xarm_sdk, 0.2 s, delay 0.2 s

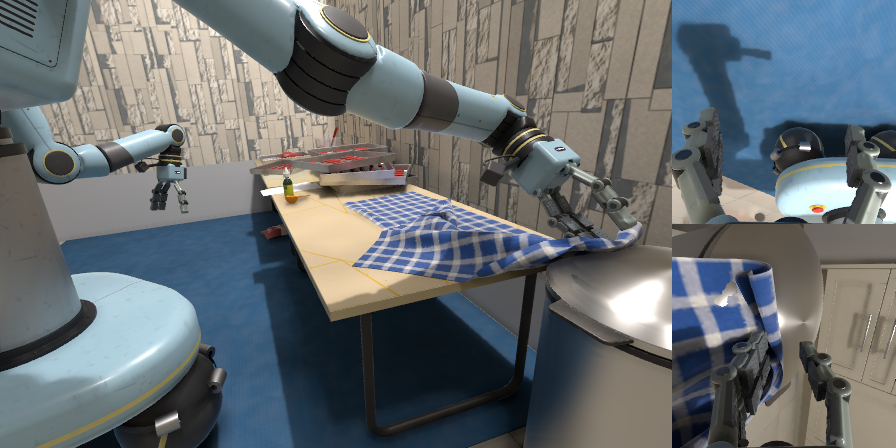R 356 -807 409, -49 -65 -58, -35 -47 81, 31. L 465 241 319, -24 0 -97, 0 -100 0, 104. Camera -158 -704 582, 82 47 -32, 48 -88 -7
right.set_servo_cartesian([355.5, -806.6, 408.9, 125.8, 0.0, -37.0])
right.set_gripper_position(255)
left.set_servo_cartesian([465.0, 241.3, 319.2, 179.9, 13.9, 0.0])
left.set_gripper_position(850)

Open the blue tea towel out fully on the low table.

right.set_servo_cartesian([353.2, -809.4, 410.3, 127.7, 0.2, -37.0])
right.set_gripper_position(354)
